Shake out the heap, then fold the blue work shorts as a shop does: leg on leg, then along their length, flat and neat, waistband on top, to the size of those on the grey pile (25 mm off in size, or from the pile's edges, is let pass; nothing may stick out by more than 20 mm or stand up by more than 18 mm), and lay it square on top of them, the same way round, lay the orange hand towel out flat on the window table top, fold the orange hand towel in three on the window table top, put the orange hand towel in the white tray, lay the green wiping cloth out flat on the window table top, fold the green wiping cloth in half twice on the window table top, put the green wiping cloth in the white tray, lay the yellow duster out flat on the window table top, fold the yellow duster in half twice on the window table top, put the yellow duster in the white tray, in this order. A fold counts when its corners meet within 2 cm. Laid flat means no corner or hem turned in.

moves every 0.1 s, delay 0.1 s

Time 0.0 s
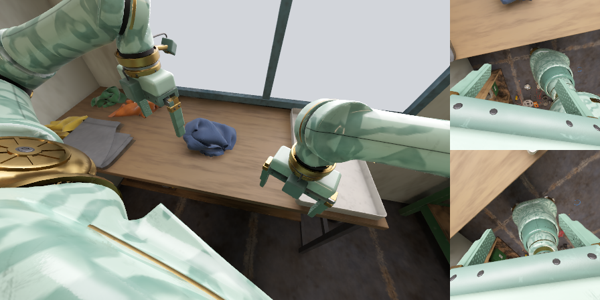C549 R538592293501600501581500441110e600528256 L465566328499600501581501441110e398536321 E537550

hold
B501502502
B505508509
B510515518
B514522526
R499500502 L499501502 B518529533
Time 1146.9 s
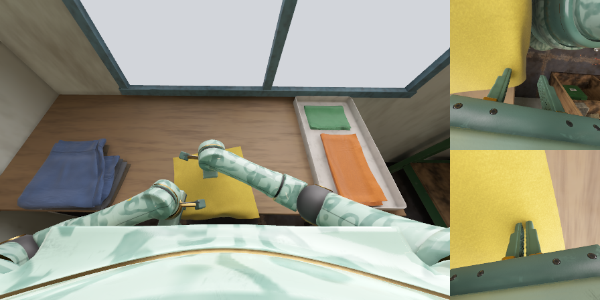C559 R485654322482594528490470595005e558602273 L464655273499600497486497401046e399598244 E500560

R500501500
L500501500
hold
L501501500
L500501500
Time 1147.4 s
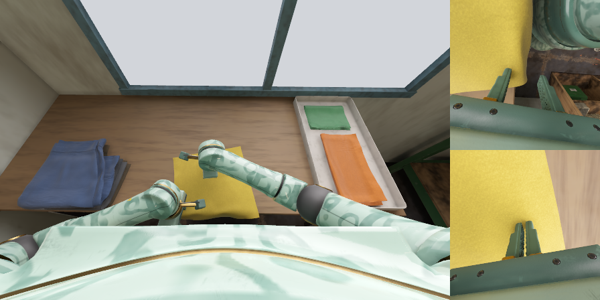C559 R485654322482594528490469595005e558602273 L464656273499600497486497401046e399598244 E500560

L500501500
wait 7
R500501501
R501501502500501500500 L500500501500501500500
R502501503 L500501503
R503501504500501500500 L501501505500501500500
R503500505 L501501506
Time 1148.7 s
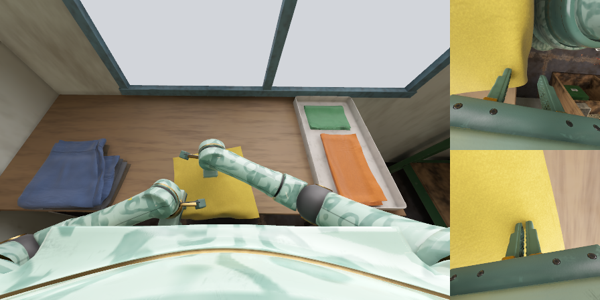C559 R485654323482594528491470595005e558602274 L464656274500600498486498401046e400598245 E500560

R503500506500501500500 L500501506500501500500
R503500506 L500501506
R503500505500501500500 L500501506499501500500
R503500505500502500500 L500500506499502500500
R503500505 L500501506
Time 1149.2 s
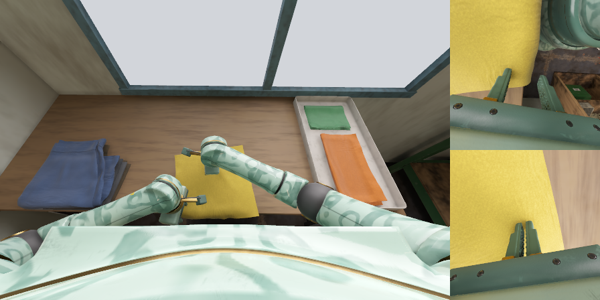C559 R487654326482594529492470595005e558601275 L464656277500600498484497401046e400598247 E500560

R502500505501501500500 L501501506500501500500
R502500505501501500500 L501501506500501500500
R503500505500501500500 L500501506500501500500
R503500506500501500500 L500501506500501500500
R502500505500501500500 L501500505500501500500
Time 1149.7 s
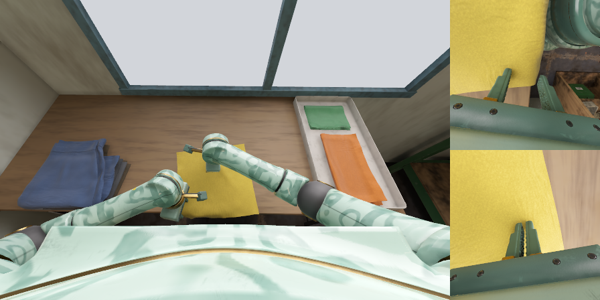C559 R488654328483594529495469595005e558601276 L465656281500600498481498402046e401598249 E500560

R502499505500501500500 L501501505499501500500
R503499505500501500500 L501501505499501500500
R503500505500501500500 L500501506500502500500
R502501505500502500500 L500501506
R502500505 L501500506500501500500
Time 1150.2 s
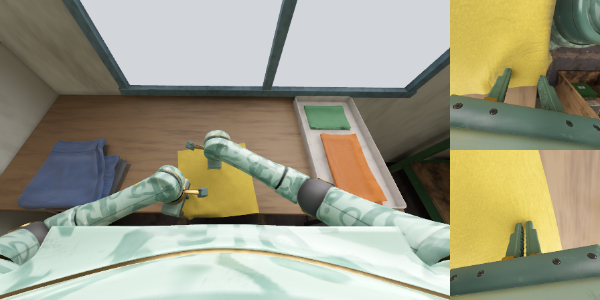C559 R489654331484594530496469595005e559600277 L465656284500600498479498402046e402599251 E500560

R502501505500501500500 L501501505
R502500504 L500501504500501500500
hold
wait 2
R501500501 L500500500
R501501502500501500500 L500501501
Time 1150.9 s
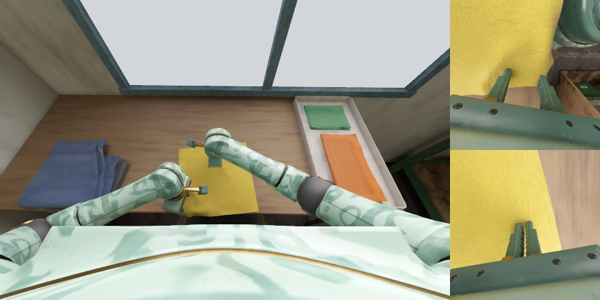C559 R490654333484594530498469595005e558599278 L465656286500600498478498403046e403599252 E500560

R501501503 L500501503
R502501504 L500501504499501500500
R502501505500501500500 L500501505
R503500505 L501501505500501500500
R502500505500501500500 L501501505500501500500
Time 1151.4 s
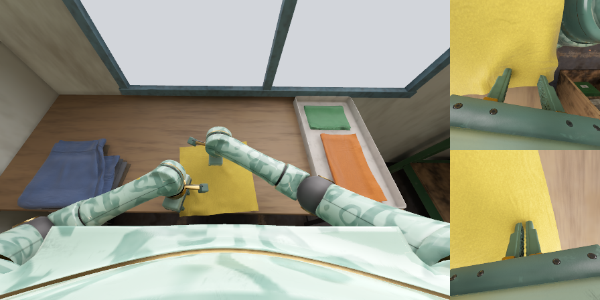C559 R491654335484594530499470595005e558599278 L465656287500600497477497403046e403598254 E500560

R502500505 L500501505
R502500505500501500500 L500501505500501500500
R503499505 L500501505500502500500
R502500505500501500500 L501500505
R502500505501502500500 L501501506
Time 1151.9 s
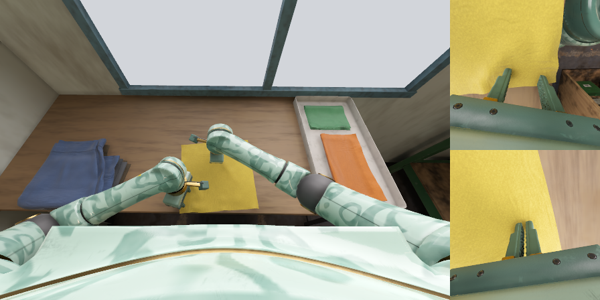C559 R492654337485594530501470595005e558598279 L465656290500600498475498403046e404598255 E500560

R502500505 L501501506499501500500
R503500505500501500500 L500501505
R503500505 L500501505500501500500
R502500505500501500500 L500501505500501500500
R502500505 L500500505500501500500
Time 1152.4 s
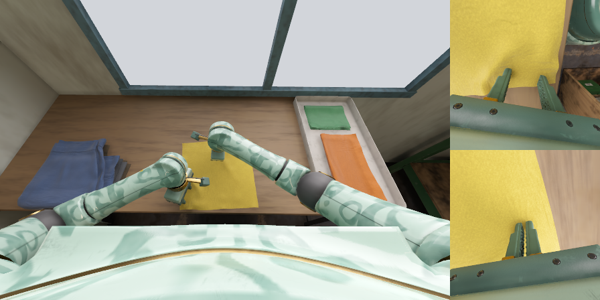C559 R493654340486594531503469595005e558597280 L466656293500600498473498404046e405598257 E500560

R502500505500501500500 L500501506500501500500
R502499504500501500500 L500501505500501500500
R501500503500501500500 L500500503
R501500502 L500500502
hold
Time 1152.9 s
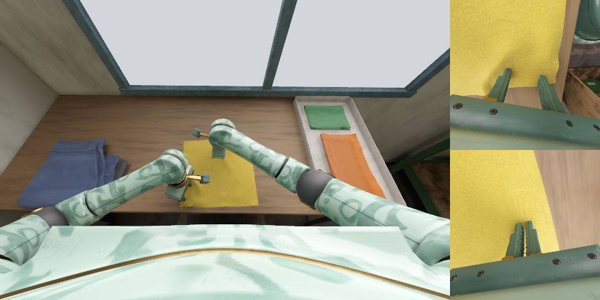C559 R494654342486594531505469595005e558597281 L466656295500600498471498404046e405598259 E500560

hold
hold
R500500500 L500501500500501500500
R501501501 L501501501
R501501503500501500500 L501501503
R502501505 L501500505499501500500
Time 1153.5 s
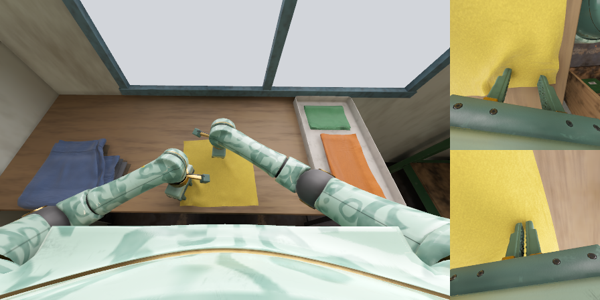C559 R495654343486594531505469595005e558597282 L466656296500600498470498404046e406598259 E500560

R503501506500501500500 L500501506
R503500506500501500500 L500501506500501500500
R503500506500502500500 L500501506
R503500506 L501501506500501500500
R503499506500501500500 L501501506500502500500
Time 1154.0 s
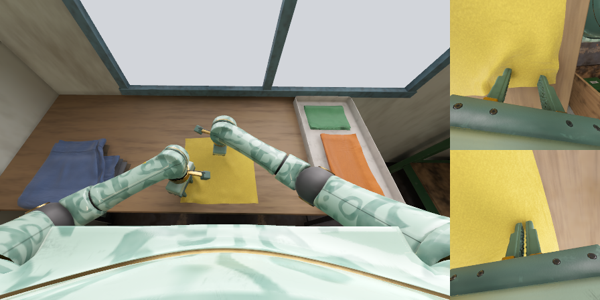C559 R496654346487594531507470595005e557596283 L466656299500600498469498405046e407598261 E500560

R503499506500501500500 L500501506
R502500505 L500500505
R501500503500501500500 L500501504500501501500
R501500502 L500501503
hold
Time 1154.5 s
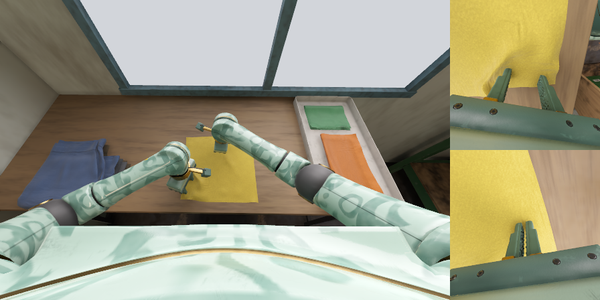C559 R497654348488594531509470595005e557595284 L467656302499600498467498406046e408598263 E500560

hold
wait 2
L500502500500500499500
L500503500501500499500
L500503499502500499500
L500503499502500499500
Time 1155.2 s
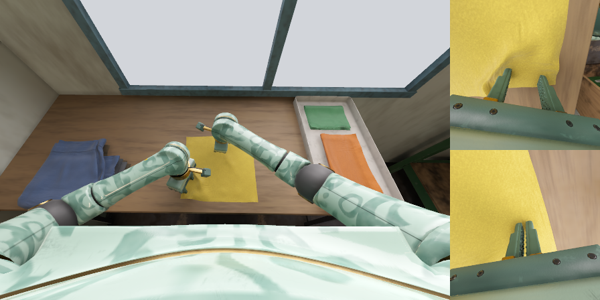C559 R497654348488594531509470595005e557594284 L467656302500600500466500406046e408598263 E500560

L500503499502500499500
L500503499502500499500
L500503499502500499500
hold
L500503499501500499500
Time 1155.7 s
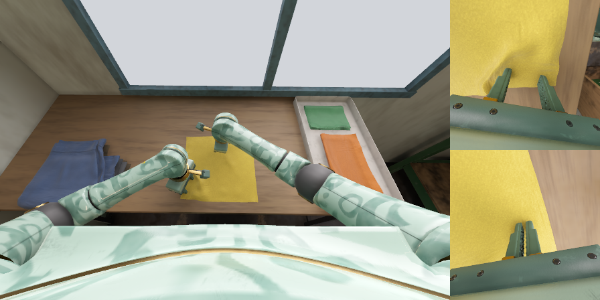C559 R497654348488594531509470595005e557594284 L467656302502600503466503406046e406598261 E500560

hold
hold
hold
hold
hold
hold
hold
hold
L500504499
hold
L500503499
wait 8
L500502498
L500502496
L500501495
L500501494
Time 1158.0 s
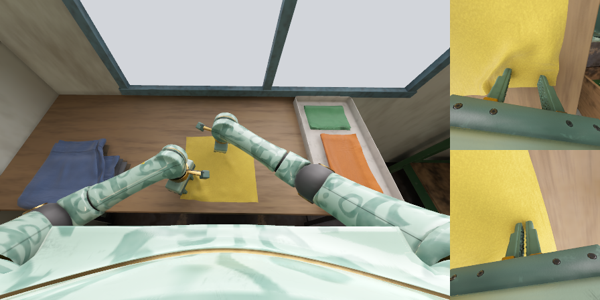C559 R497654348488594531509470595005e557594284 L467656302502600503466504406046e406598260 E500560

L500501494
L500501495
L499502496
hold
hold
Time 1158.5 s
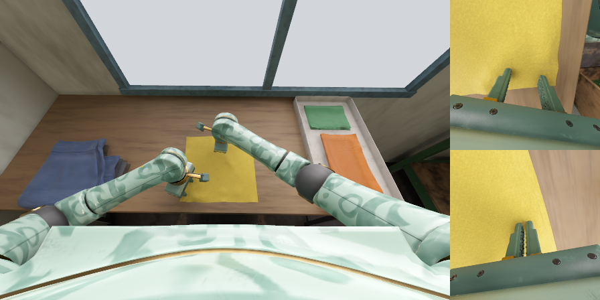C559 R497654348488594531509470595005e557594284 L466656300502600504466504406046e405598259 E500560

hold
R500498500 L500500499
R500496501 L500499499
R500494501 L500497499
R501492499501500500503 L500494500
R503491496500500500500 L501492500
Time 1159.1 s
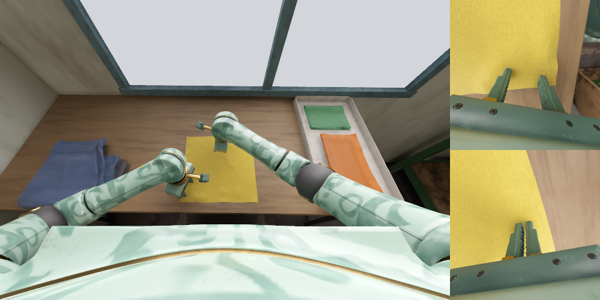C559 R497653348488594531509470595005e557594284 L466655299502600504466504406046e405598259 E500560

R505491492499499500504 L501492500500500500503
R510491486498498500500 L502492502499501501503
R514491481497497500504 L504492503499501501496
R517490478496496500500 L505492503499501500500
R518489477496496500503 L504492503499502500500
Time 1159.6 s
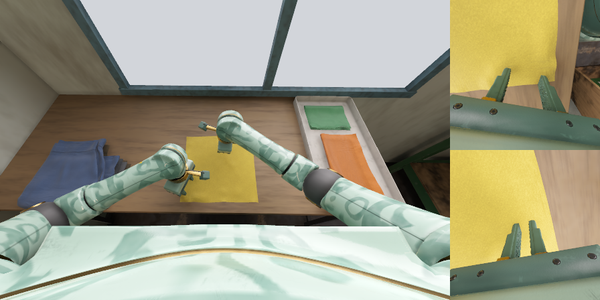C559 R501648343487595529506471596015e563597281 L467651300502600503466503406044e405597261 E500560

R519488477496497500500 L504492503
R518489478496497500500 L504492503499501501500
R514490482496497500500 L503493502499501501500
R509493488 L501495502
R504496494498499499500
